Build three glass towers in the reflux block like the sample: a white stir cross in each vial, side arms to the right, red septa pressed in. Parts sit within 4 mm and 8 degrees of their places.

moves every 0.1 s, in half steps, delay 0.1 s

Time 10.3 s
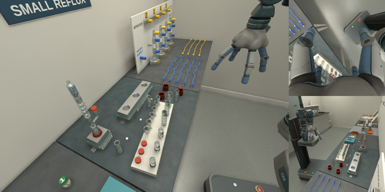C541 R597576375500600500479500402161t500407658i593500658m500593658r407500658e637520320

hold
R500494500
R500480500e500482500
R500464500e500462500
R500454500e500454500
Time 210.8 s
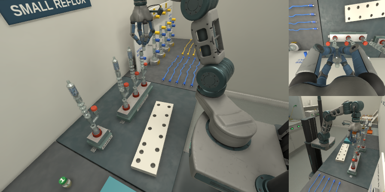C541 R494557431500600499405500468019t500482657i519500657m500520657r481500657e543517385

R478496530
R487502518
R494502508
R495502502
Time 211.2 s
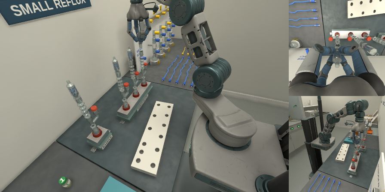C541 R491556435500600500405500468019t500482657i519500657m500520657r481500657e538520389

R497502501
R500502500
R500502500
R500502500
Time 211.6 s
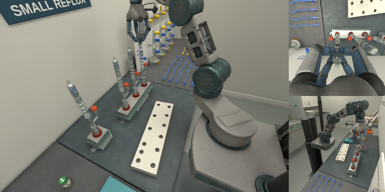C541 R491557436500600500405500468019t500482657i519500657m500520657r481500657e537520389

hold
hold
hold
R501504498
R502508496
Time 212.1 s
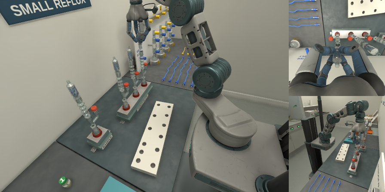C541 R490557436500600500405500468019t500482657i519500657m500520657r481500657e538520389

R502508495
R502510495t500508496i484500491
R502510496
R501510498
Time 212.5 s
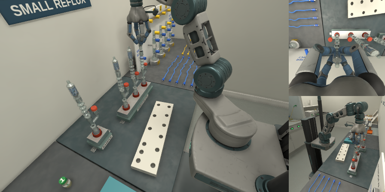C541 R491560435500600500405500468019t500482657i519500657m500520657r481500657e539519388

R501510498
R501510498
R500512500
R500512500
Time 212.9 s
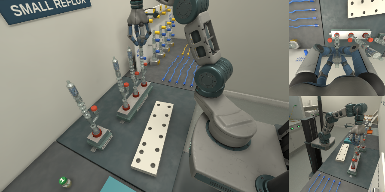C541 R491562434500600500405500468019t500482657i519500657m500520657r481500657e541519387

R500512500
R500510500
R500510500
R500512500
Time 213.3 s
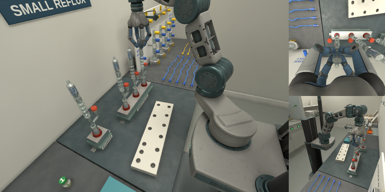C541 R491564434500600500405500468019t500482657i519500657m500520657r481500657e542518387

R500512500
R500510500
R500510500
hold
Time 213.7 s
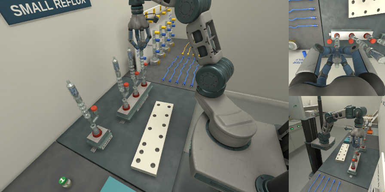C541 R491567434500600500405500468019t500482657i519500657m500520657r481500657e542518386

R500502500
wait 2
Rt500504498i491500496m500492497r509500496
R500504500t500501500i499500500m500499500r501500500
Rt500498500i502500500m500502500r498500500
Rt500496500i504500500m500504500r496500500
Rt500490500i509500500m500509500r490500500
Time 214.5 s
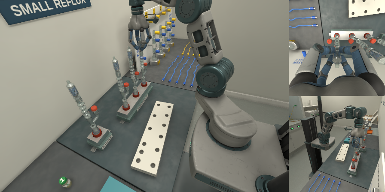C541 R491567434500600500405500468023t500480657i521500657m500521657r479500658e543518386

Rt500478500i522500500m500522500r477500499
Rt500474500i526500500m500525500r474500499
Rr480500500
Rt500491500
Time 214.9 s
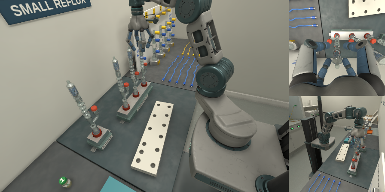C541 R491568434500600500405500468068t500456657i543500658m500543657r457500657e543518386

Rm500504500r496500500
hold
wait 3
R503496497
R511492494
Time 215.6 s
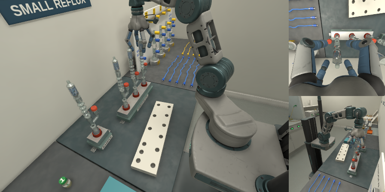C541 R491567434500600500405500468079t500451657i550500657m500549657r451500657e543518386

R527488488
R545480478
R559478461
R564486439
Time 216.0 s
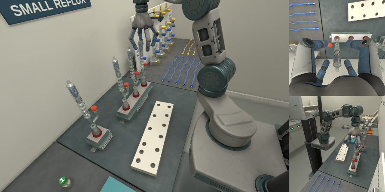C541 R498564431500600500405500468079t500451657i550500657m500549657r451500657e548515383

R564494425
R560498419
R551502424
R541502437
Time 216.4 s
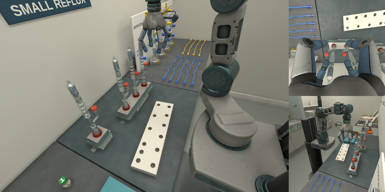C541 R512563415499600501405500468079t500451657i550500657m500549657r451500657e565510371

R529502454e543498477
R521502468
R513500480
R505500489
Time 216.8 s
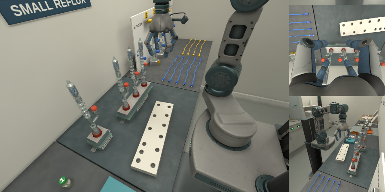C541 R518564406500600500405500468079t500451657i550500657m500549657r451500657e576509364

R500500496
hold
hold
R500500500
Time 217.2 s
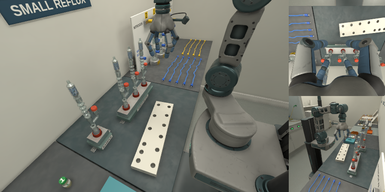C541 R518564405500600500405500468079t500451657i550500657m500549657r451500657e577509364

hold
hold
hold
hold
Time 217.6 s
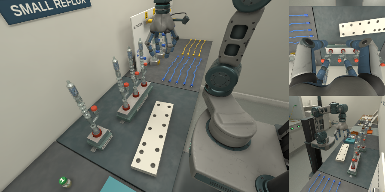C541 R518564405500600500405500468079t500451657i550500657m500549657r451500657e577509364

done
